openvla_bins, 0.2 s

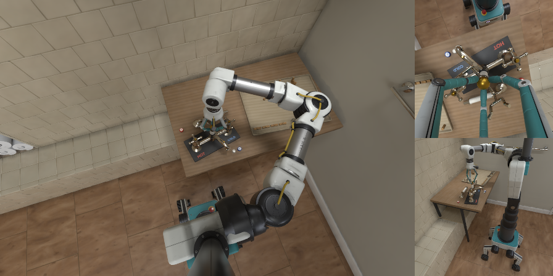R 25 -52 953, 0 36 93, -87 -46 18, 25, tips 0 -20 198, 15 10 199, -17 9 199. Base. Camera 1814, 0 -36 -93

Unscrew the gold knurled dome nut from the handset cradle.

128 128 128 128 128 128 40 128 126 128 130 129 127 125 129 128 128 128 128
